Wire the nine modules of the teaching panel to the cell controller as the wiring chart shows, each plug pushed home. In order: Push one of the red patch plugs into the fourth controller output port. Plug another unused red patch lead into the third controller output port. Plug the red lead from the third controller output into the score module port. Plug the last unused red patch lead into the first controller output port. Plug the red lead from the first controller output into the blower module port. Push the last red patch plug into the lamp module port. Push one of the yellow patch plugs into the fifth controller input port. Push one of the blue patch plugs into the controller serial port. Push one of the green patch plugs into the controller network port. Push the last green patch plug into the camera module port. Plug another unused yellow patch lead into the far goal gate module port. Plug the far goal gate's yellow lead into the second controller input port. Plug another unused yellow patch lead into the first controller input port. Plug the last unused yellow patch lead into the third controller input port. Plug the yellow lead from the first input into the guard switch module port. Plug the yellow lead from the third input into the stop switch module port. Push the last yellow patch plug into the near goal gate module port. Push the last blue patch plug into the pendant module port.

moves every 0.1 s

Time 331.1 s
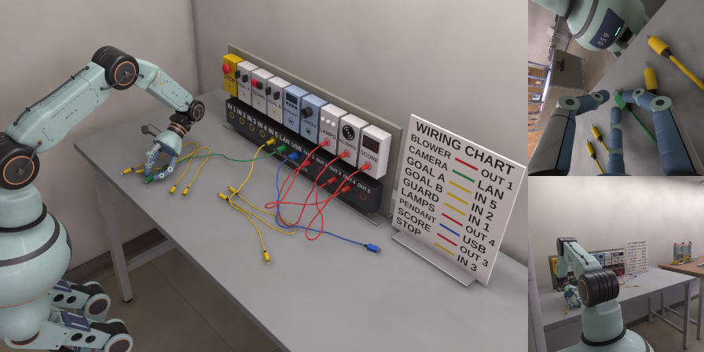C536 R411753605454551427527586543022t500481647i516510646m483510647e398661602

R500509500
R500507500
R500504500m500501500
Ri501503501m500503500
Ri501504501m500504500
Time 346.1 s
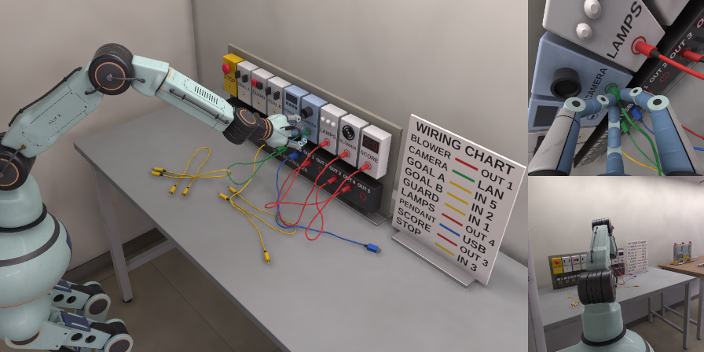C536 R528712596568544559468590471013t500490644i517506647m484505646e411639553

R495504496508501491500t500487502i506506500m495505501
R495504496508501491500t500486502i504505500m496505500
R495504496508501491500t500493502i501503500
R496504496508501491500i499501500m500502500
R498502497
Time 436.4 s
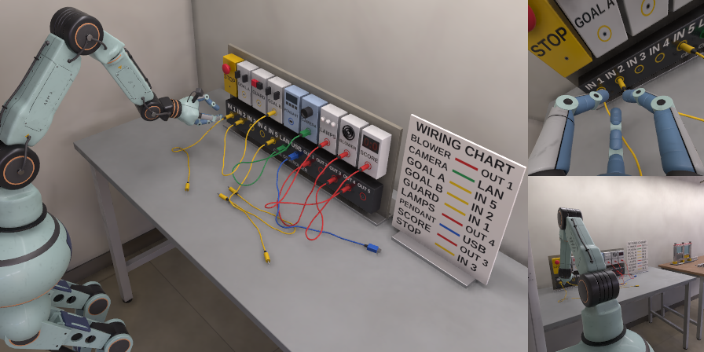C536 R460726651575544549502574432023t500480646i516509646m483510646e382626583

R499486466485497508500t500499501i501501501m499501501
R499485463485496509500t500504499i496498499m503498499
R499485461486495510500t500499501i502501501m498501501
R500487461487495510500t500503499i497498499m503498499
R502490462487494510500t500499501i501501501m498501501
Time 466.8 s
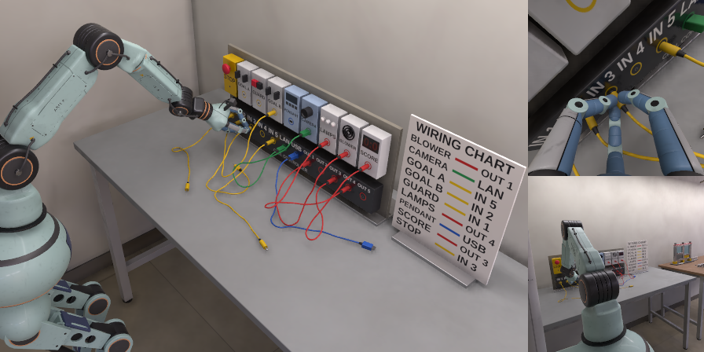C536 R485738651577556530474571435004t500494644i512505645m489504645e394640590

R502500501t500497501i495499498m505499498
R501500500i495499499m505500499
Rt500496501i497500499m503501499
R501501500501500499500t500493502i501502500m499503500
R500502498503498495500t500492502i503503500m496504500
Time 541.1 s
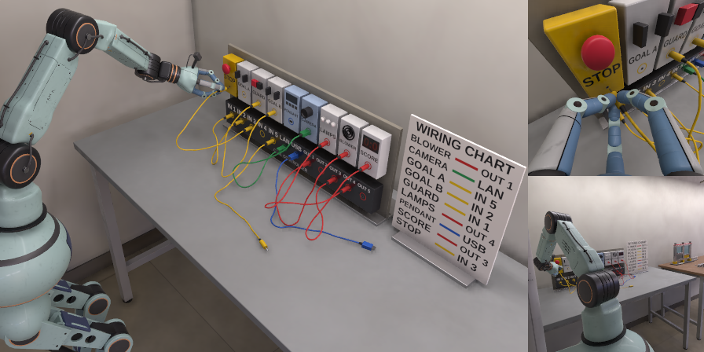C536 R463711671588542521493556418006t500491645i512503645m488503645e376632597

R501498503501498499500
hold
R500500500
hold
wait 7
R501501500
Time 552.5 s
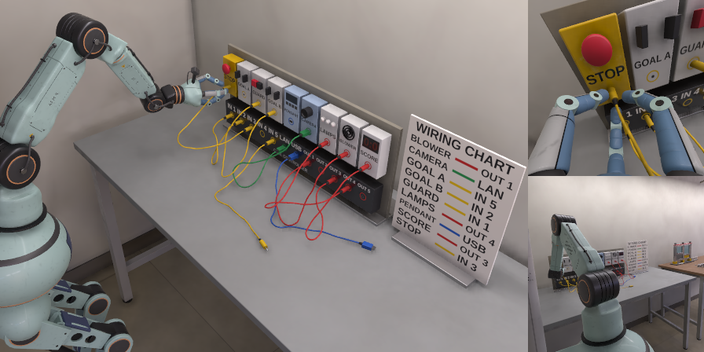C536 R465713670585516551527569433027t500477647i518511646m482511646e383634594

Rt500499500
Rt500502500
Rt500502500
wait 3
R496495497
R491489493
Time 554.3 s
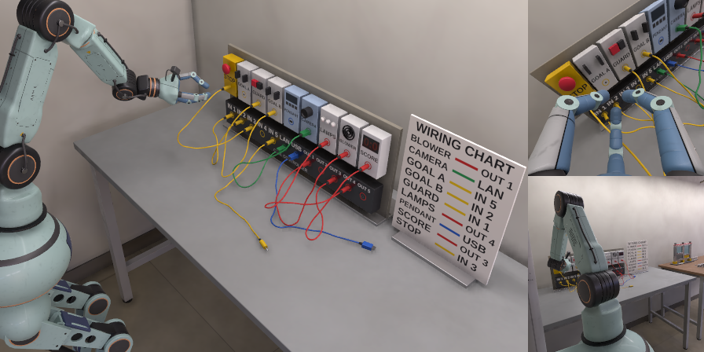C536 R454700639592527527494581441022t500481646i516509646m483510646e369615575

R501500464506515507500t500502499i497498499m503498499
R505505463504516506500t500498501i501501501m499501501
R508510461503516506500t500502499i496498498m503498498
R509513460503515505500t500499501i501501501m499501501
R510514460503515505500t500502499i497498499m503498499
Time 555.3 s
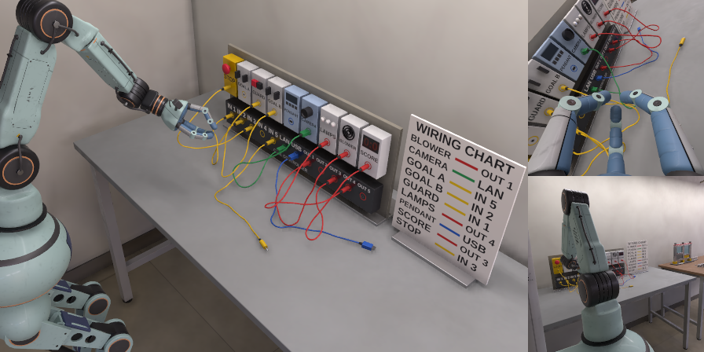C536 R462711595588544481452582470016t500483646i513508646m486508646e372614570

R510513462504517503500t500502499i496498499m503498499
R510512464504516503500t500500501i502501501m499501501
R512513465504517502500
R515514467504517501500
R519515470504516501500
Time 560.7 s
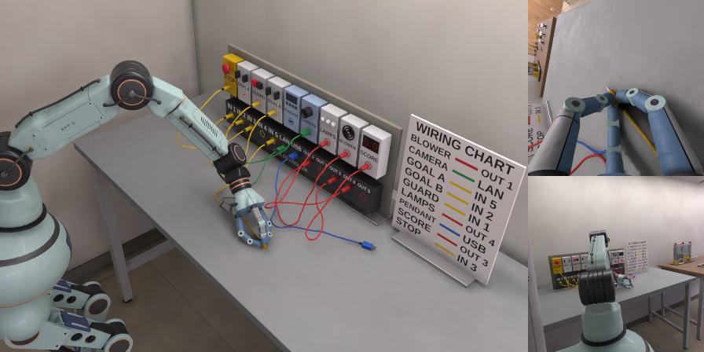C536 R500756529537561430472579554008t500489645i512502645m489502645e419654562

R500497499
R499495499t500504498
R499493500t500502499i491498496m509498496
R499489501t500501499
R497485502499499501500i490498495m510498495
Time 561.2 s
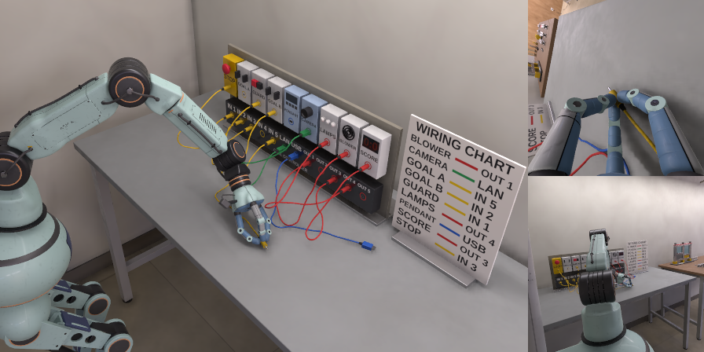C536 R500752529537562430472579555006t500491644i512503645m489503645e417651562

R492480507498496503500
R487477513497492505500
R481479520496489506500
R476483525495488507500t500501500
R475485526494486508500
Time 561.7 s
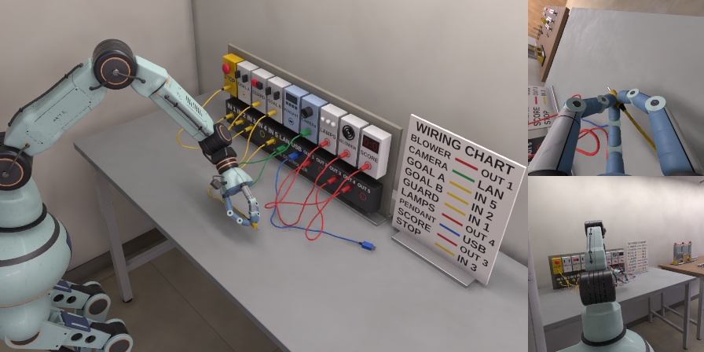C536 R491742537542561433457579544006t500491644i512503645m489503645e408639565

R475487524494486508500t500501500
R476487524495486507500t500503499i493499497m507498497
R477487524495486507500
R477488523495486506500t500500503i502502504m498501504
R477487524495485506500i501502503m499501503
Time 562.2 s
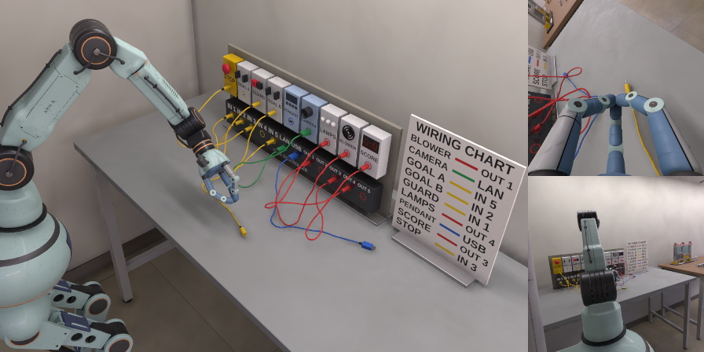C536 R479734551553560440438575521000t500492645i508504644m493504644e396628568

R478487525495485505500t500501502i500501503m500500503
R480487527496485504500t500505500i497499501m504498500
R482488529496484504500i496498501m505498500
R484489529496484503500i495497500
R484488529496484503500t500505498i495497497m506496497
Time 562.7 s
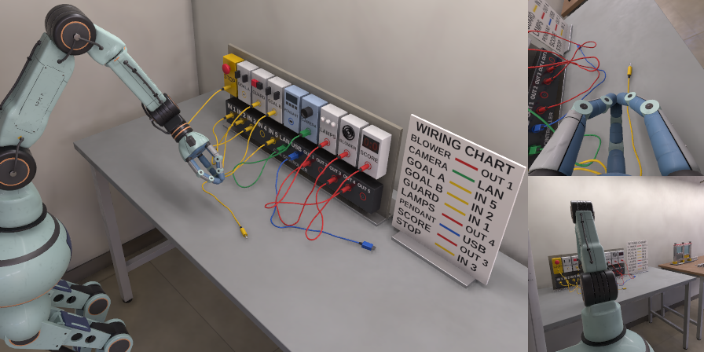C536 R468727566565560452430571494000t500493648i507505648m493505648e384620569

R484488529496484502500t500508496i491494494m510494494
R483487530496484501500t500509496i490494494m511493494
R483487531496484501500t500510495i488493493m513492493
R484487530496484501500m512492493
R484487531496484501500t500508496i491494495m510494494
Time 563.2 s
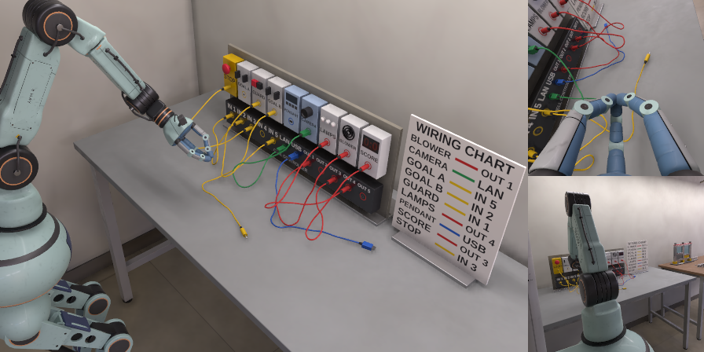C536 R459720583575558469434568467000t500494648i506504647m494504648e374614568

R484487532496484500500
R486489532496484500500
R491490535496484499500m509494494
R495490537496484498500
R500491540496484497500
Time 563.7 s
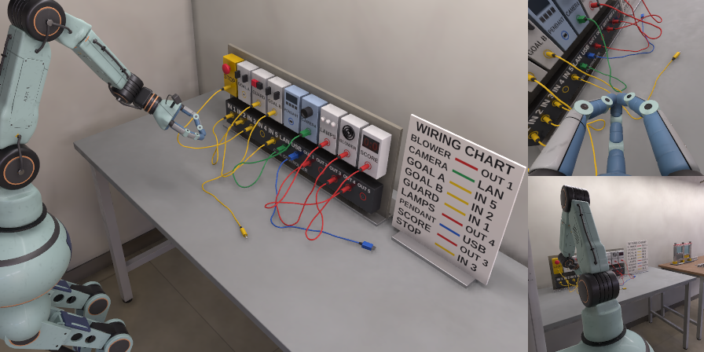C536 R453714603583555488449565444000t500494648i506504648m494504648e367611568

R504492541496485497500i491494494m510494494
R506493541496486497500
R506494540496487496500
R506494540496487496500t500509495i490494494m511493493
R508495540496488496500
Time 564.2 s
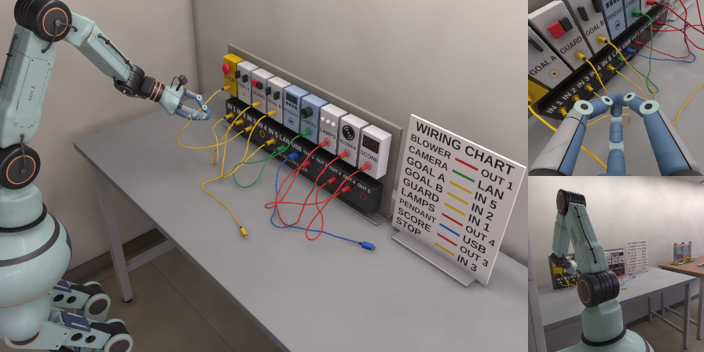C536 R456710626587550506470562427000t500494648i506504647m494504648e369614574

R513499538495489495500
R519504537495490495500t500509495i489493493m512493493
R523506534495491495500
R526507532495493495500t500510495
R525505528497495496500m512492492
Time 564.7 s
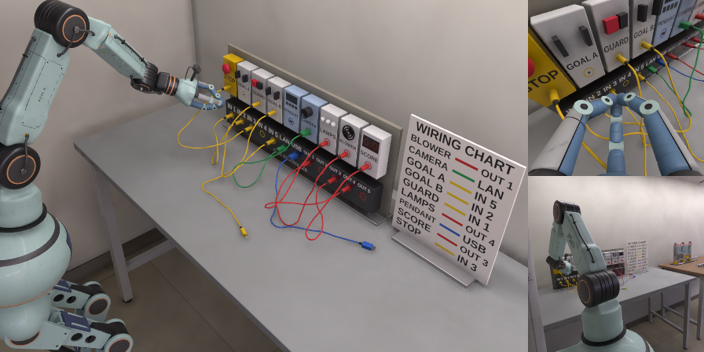C536 R467711646589543516488555418000t500494647i506504647m494504648e376623585

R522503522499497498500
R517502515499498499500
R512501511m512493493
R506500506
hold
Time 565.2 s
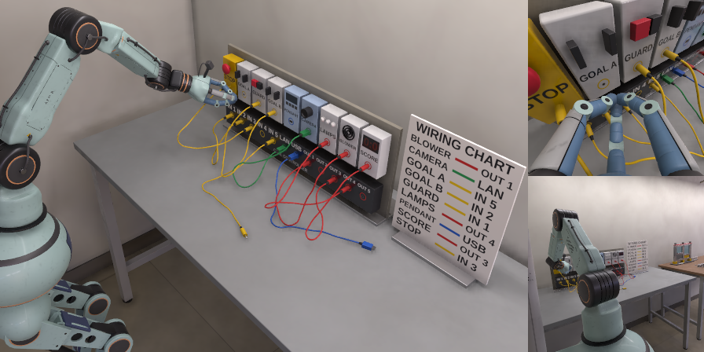C536 R475712654589542517491554416000t500494647i506504647m494504648e381629590

Rt500509495
hold
hold
Rt500510495
Rm512492492
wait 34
R495496496
R490492491t500509495i490494494m511493493
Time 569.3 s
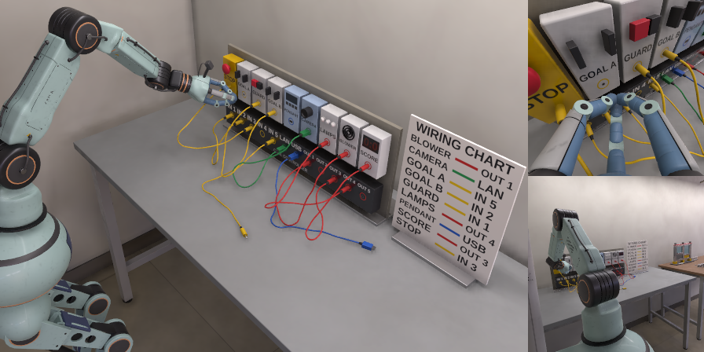C536 R474711654589542518491554416000t500494647i506504647m494504648e380628589

R484488484501501500500t500508496m510493494
R481486480503503501500i491494495m510494494
R482487476507508503500t500505497i494496496m507495496
R485491474509511504500t500500498i499499498m501499497
R487495474510512504500t500496499i502501499m497501499
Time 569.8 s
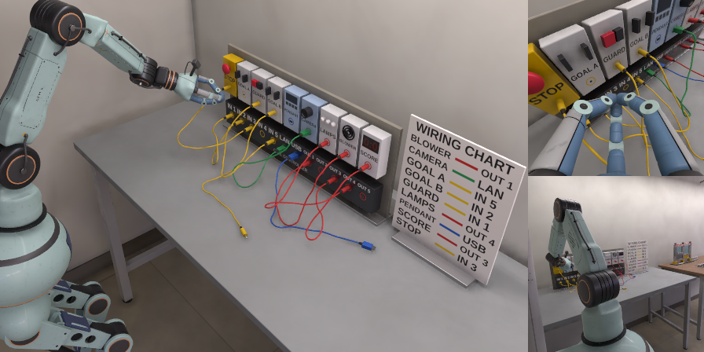C536 R465705642589543513482561423000t500493647i507504647m494504648e373619581

R488497475511513505500t500496499i503501499m497502499
R489498476511514505500t500496500i503501500m497502500
R489499475510514504500t500497500i503501500
R492500474509514503500m498501500
R494501472509515503500t500498500i502501500m498501500
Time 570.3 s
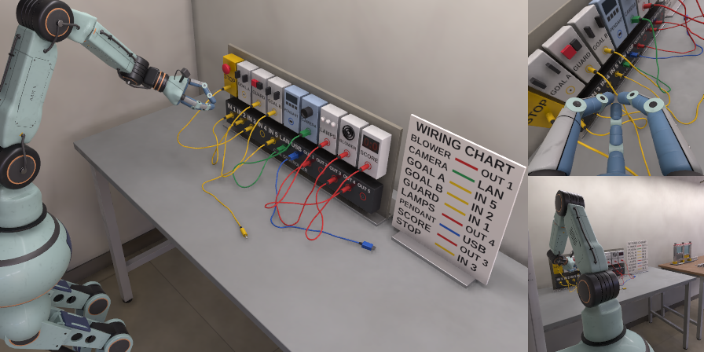C536 R459704628588548500460573444007t500488647i510506646m490506647e369615575

R498506469508516503500
R502509467506516503500t500498500i502501500m498501500
R504511465505516503500i501501500
R505512464505516502500i501501500
R505513464505517502500t500499500
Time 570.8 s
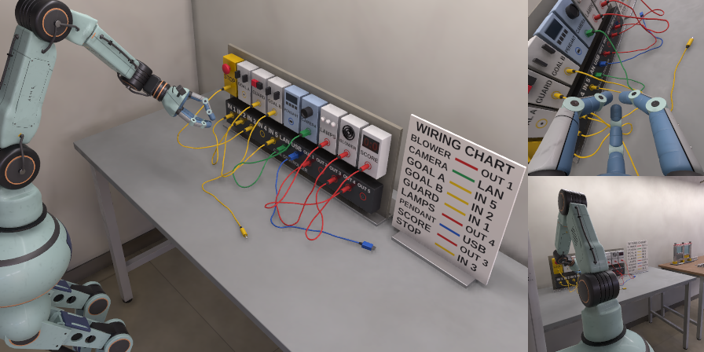C536 R459709609582553481443576468012t500486646i512507646m488507647e370614572

R504514465505517502500t500499500i501501500m499501500
R505513466504516501500t500499500
R506511465504517500500t500499500i502501500m498501500
R505511466504517500500t500499500
R505512468504517500500m499500500
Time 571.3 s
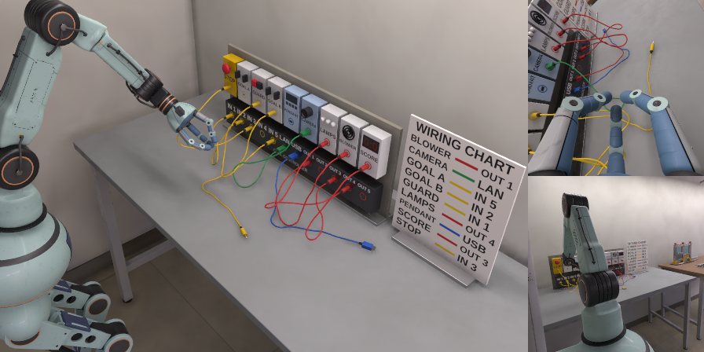C536 R462716589573557462436577495015t500485646i514508646m486508647e375616572

R509513470504517499500
R513514473504517499500
R515515474504517499500
R516516475503516498500
R516517475503516497500
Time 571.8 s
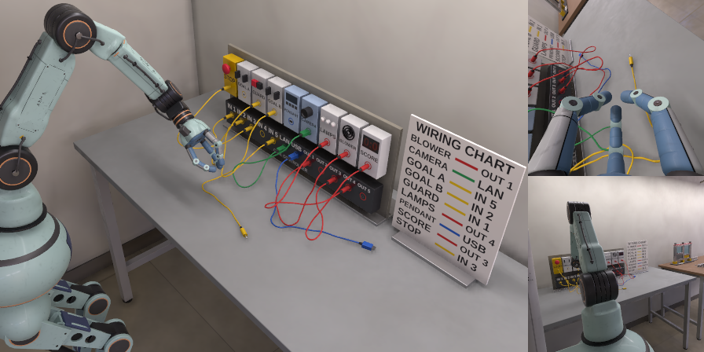C536 R468724573559559445441578521016t500484646i514508646m486508647e385622573

R516517475504516497500
R516517475504516496500
R516517475504516496500
R516517475504516496500
R516517475504516495500
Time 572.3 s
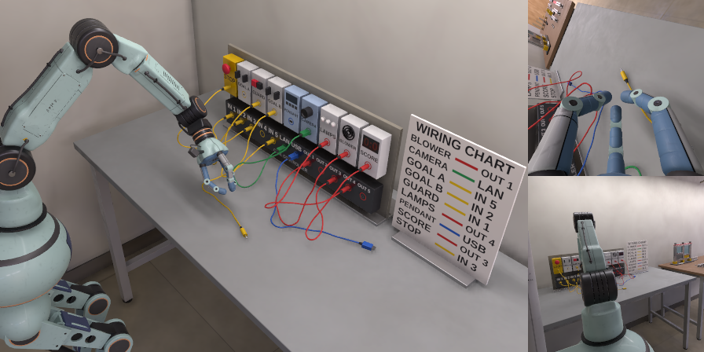C536 R477734558543561434456579543016t500484646i514508646m486508647e398632573

R516518475503516495500
R515520476503515495500
R511523482503510496500
R506525488502506497500
R502520495
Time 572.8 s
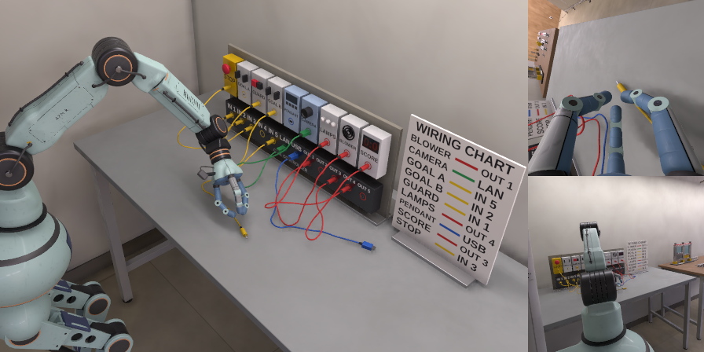C536 R483746547532562428474579556016t500484646i514508646m486508647e408643571

R501516499500501499500
R500508500
R500503500
hold
hold
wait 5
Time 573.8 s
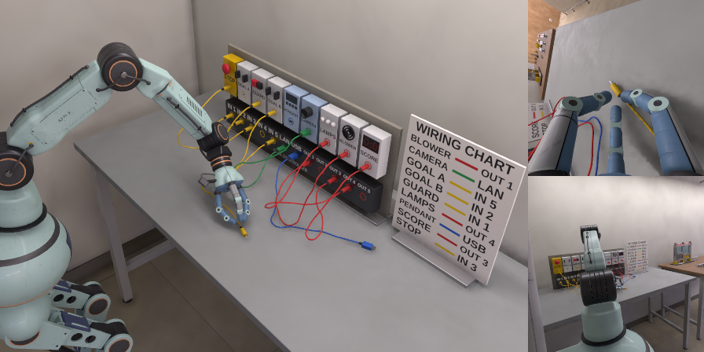C536 R484750547532561428475579556016t500484646i514508646m486508647e410646572

hold
R504502490
R508504482500501501500
R508506484
R504507491
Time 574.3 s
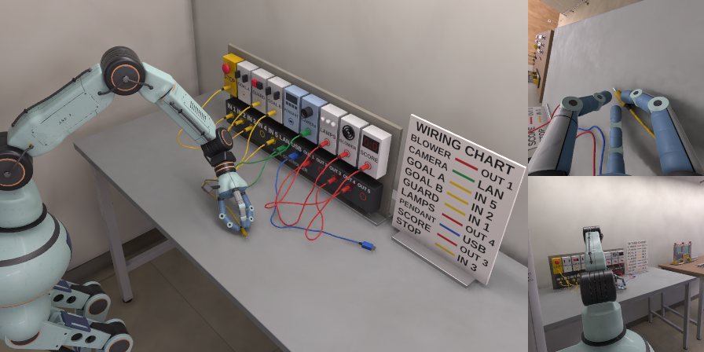C536 R486752541531562427475579557016t500484646i514508646m486508647e412648570

R500508496
R499509499
R500509500
R500507500
R499506499
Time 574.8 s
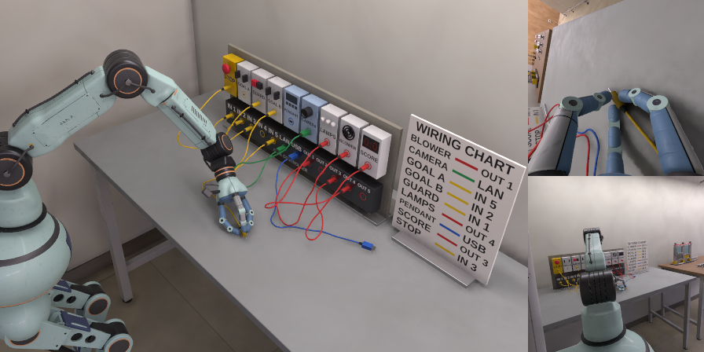C536 R486755541531561427475579556014t500484646i514504645m486504645e414650570

Ri499504501m499505501
Ri500506502m499506502
Rm499507502
Ri501507502
Ri501508503m499508503
Ri501509503m499509503
Ri501510503m499510503
Ri501511503m499511503
Ri501511503m499511502
R501506499i501512503m499512502
R501507499t500502500i498508502m500510502
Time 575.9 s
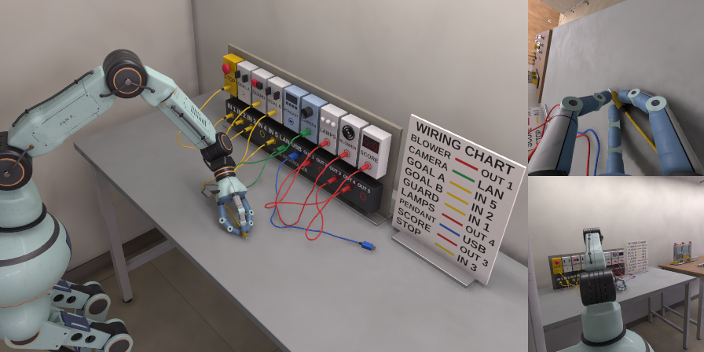C536 R486755541531561427476579556014t500484646i513505646m486505646e414650570

Rt500505500i499504501m500505501
Ri499503501m500504501
R501507498t500501499i496502499m503502499
Rt500502498i492500497m507501498
R500506498t500504497i491500497m508500498
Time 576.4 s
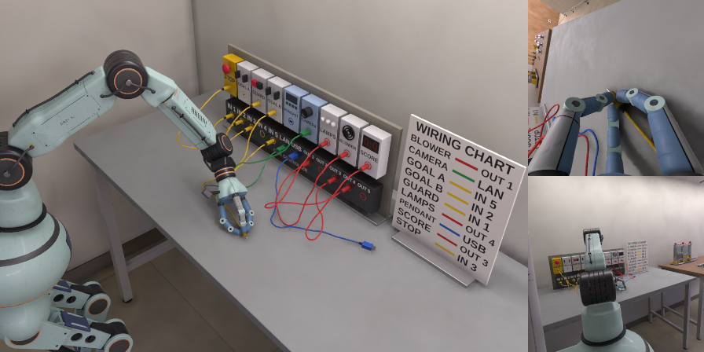C536 R486756541531561427476579556009t500487646i512502645m487502645e414650570

Rm507502498
Ri493502498
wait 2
R500503499
R500501499
R501499499
R501498499i493501498m507501498
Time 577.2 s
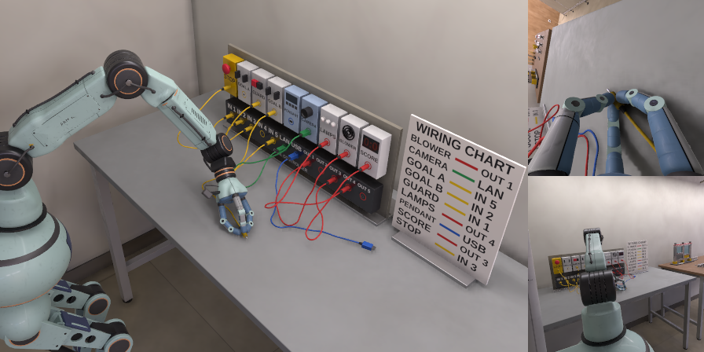C536 R486756540531561427475579556008t500489645i512503645m488503645e414650570

R500496499t500502499
R500493500i492498497m508498497
R500490500i492499496m508499497
R500487500
R500484500
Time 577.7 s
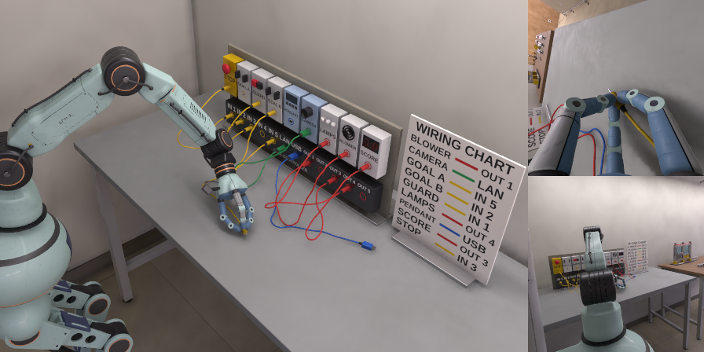C536 R486751540531562428475579556007t500491644i512503646m488504645e412647569

R500481501
R500480501
R500481500
R500489500
R500496500
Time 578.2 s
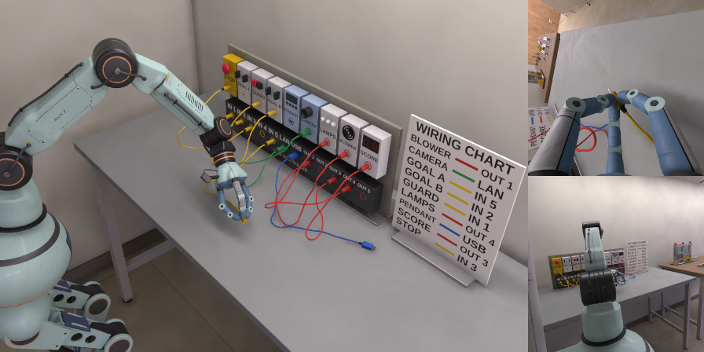C536 R486742540531562428475579557007t500491644i512503645m488504645e409641568

hold
hold
hold
R499493501
R498485502500499500500
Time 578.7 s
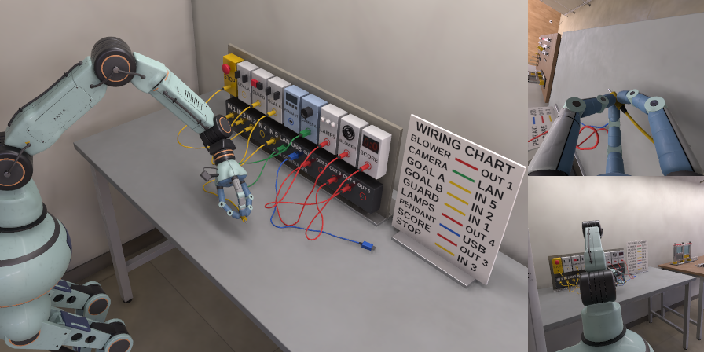C536 R486740541531562428475579556007t500491644i512504645m488504645e408641568

R493480506498494502500
R488478512497490504500
R483479517496488505500
R480482518495486506500
R479484520495485506500
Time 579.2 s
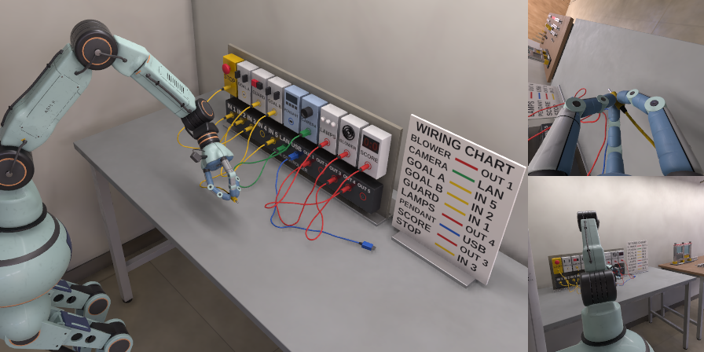C536 R478729549541560431458579544007t500491644i512503645m488504645e398630568

R480485521495485505500
R480485522495484505500
R481485522495484505500
R482487523495484504500
R483489524495484504500
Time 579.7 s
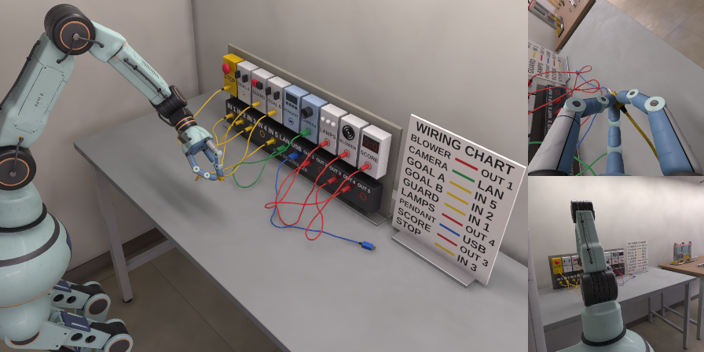C536 R468721561556558441441578520007t500491644i512503645m488504645e385620569

R485490525495484504500
R487491526496484503500
R488492527496484503500
R488492527496484502500
R488492527496484502500
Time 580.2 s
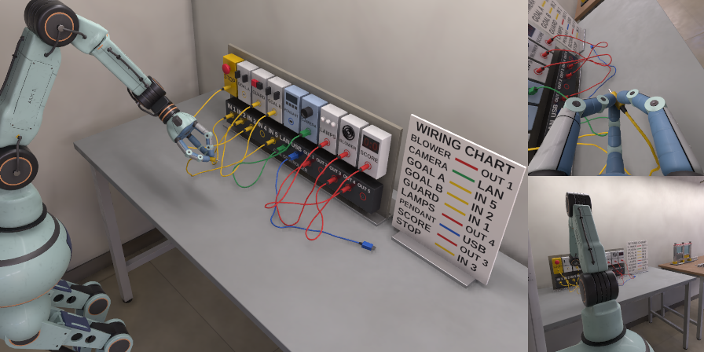C536 R461716577570556455435576494007t500491644i512503645m488504645e375615568

R487492527495484502500
R486491528495483501500
R486492528496483501500
R487492529496484501500
R490493530495484500500
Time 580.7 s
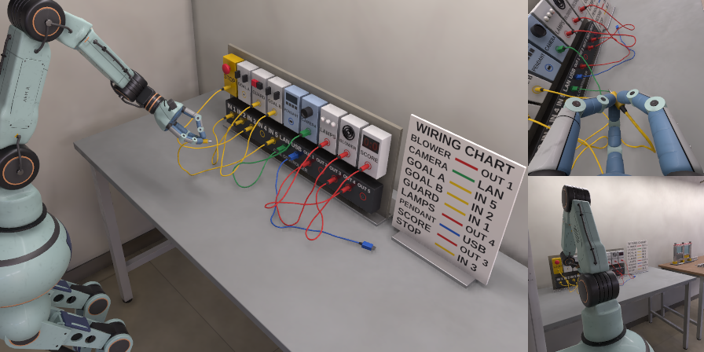C536 R454711593580554474440573467007t500491644i511503645m488504645e368611567

R494494533495483500500
R499495535495484499500m507499497
R503496537495484498500
R505496539494483498500
R505496541494484498500
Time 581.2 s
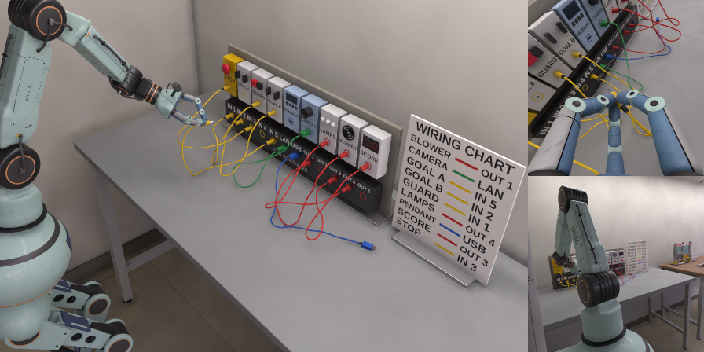C536 R455709614586550494456569442006t500491644i511503645m488504645e367612570

R505497543494484497500
R505497544494484496500
R507498543494485496500
R512501540494486496500
R518505537493487495500
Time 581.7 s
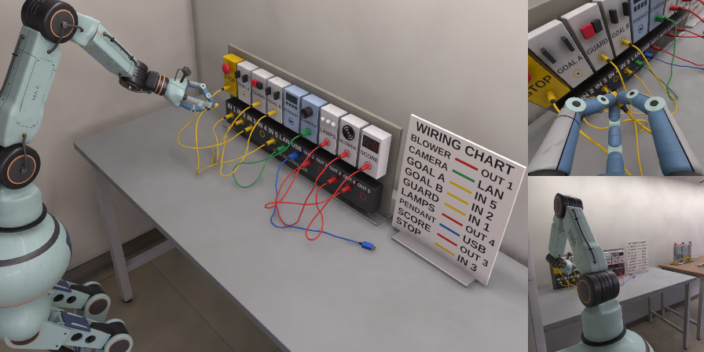C536 R459708638589545512479562425006t500491644i511503645m488504645e371617578

R524509534492489495500
R526511531493491495500
R525509527495493496500
R523505521497495498500
R518502515
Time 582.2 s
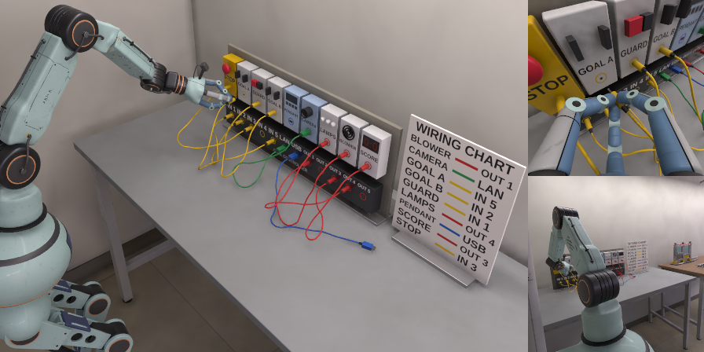C536 R472712653589541519492555417006t500491644i511503645m488504645e379627588

R513500510500499499500
R507500505
hold
hold
hold
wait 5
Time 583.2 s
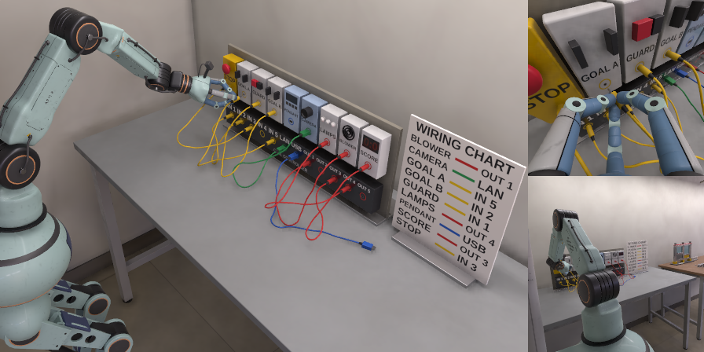C536 R475712655589540519493555417006t500491644i511503645m488504645e381629590

hold
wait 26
R501498502499501501500
R503496504498503502500
R504495505497504503500
R503496504497503503500
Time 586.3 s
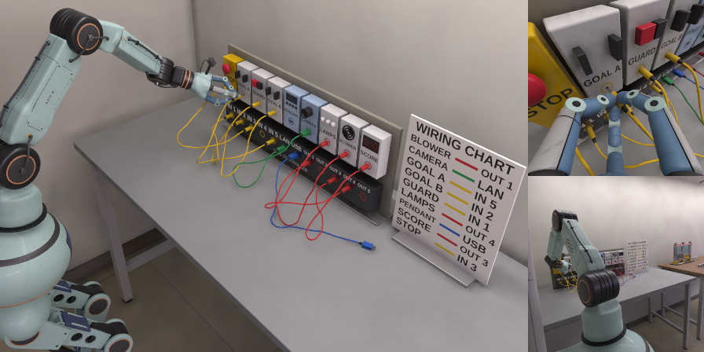C536 R476711656589544514488552415006t500491644i511503645m488504645e381630591

hold
R500499501
hold
hold
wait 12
R501502500
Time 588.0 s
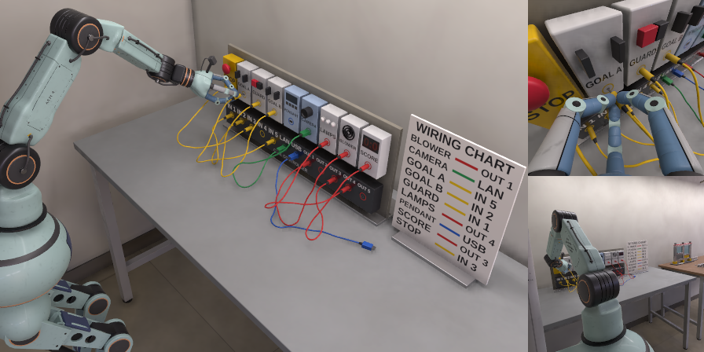C536 R476710657588545514487551415006t500491644i511503645m488504645e381630591

R502503501
R503503501
R503503501
R503502501
R503501502
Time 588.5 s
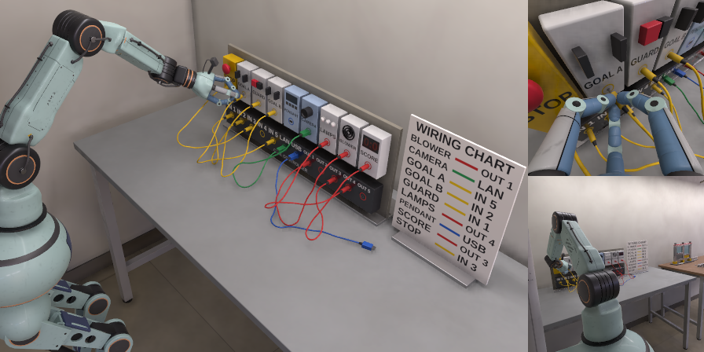C536 R478712657588545514487551415006t500491644i510504645m488504645e382632592

hold
Ri494498498
hold
hold
hold
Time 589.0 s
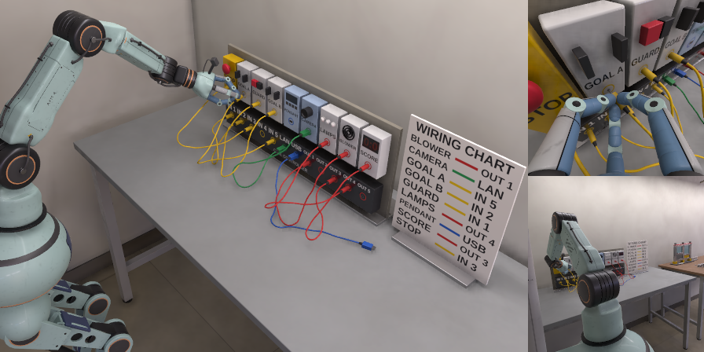C536 R478712657588545514487551415005t500491644i510504645m488504645e382632592

hold
hold
R501499501
R501498501t500501500i493497497m508498497
R501498502t500501499i493497496
R501499503t500501499
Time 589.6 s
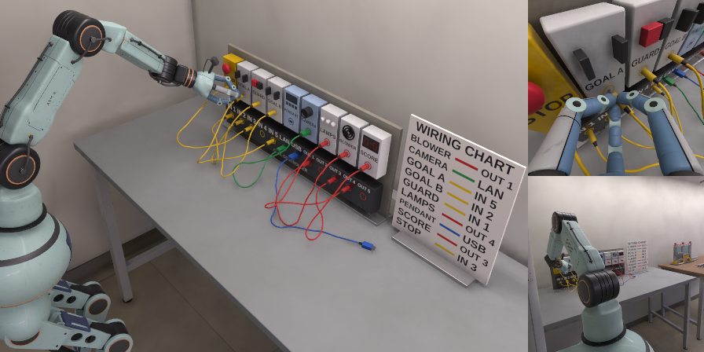C536 R478711657588545513487551415005t500492644i510504645m489505645e382632592

R501499503500500500500i493497496
R502499503
hold
hold
hold
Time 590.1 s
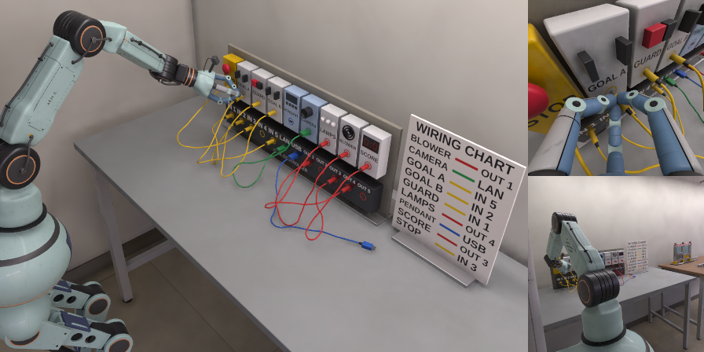C536 R478711658588545513487551415004t500492643i510504645m489504645e382632592

Rm507498496
hold
hold
hold
hold
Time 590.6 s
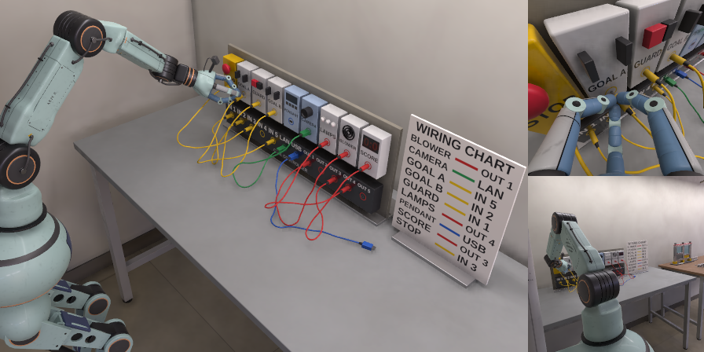C536 R478711658588545513487551415004t500492643i510503645m489504645e382632592

hold
hold
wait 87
R500500500502497497500
R500499499505493495500t500498501i496500498m504500498
R500499499506491494500t500497502i498501499m502501499
